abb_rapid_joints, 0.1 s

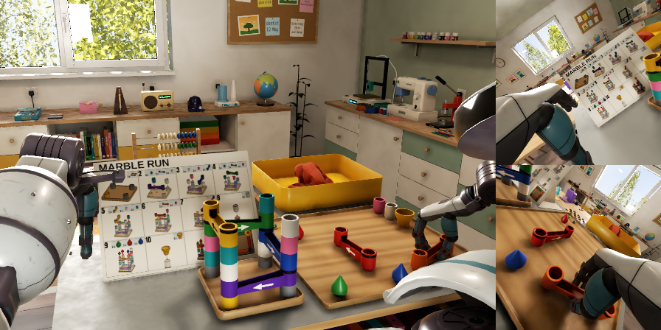R joints 139 90 -105 131 66 -57 38, 605 -387 37, 0 0 -100, 99 17 0, 23, tips 21 36 153, 34 79 154, 9 79 155. L joints 116 74 -62 101 81 -60 12, 807 445 205, 20 -6 -98, -94 26 -21, 119, tips 22 14 152, 30 -130 154, 6 -130 154. Torso joints 270. Camera -97 578 604, 83 -47 -29, -49 -87 1
T_ROB_R: MoveAbsJ [138.5,89.9,-104.6,130.9,66.2,-57.1,38.1], vmax, fine, tool0;
T_ROB_R: g_MoveTo 23.2;
T_ROB_R: Set_thumb [21.3,35.6,153.2];
T_ROB_R: Set_index [33.8,79.4,154.4];
T_ROB_R: Set_middle [8.8,78.9,154.8];
T_ROB_L: MoveAbsJ [115.8,73.6,-61.9,100.5,80.8,-59.7,12.1], vmax, fine, tool0;
T_ROB_L: g_MoveTo 119.0;
T_ROB_L: Set_thumb [21.5,13.6,151.9];
T_ROB_L: Set_index [29.9,-129.6,153.6];
T_ROB_L: Set_middle [5.8,-130.1,154.5];
Set_torso [270.0];

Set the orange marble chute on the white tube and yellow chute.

T_ROB_R: MoveAbsJ [138.8,89.7,-104.2,130.9,66.7,-57.6,38.1], vmax, fine, tool0;
T_ROB_R: g_MoveTo 4.4;
T_ROB_R: Set_thumb [24.4,64.2,143.1];
T_ROB_R: Set_index [31.7,67.1,150.5];
T_ROB_R: Set_middle [8.3,66.8,148.8];
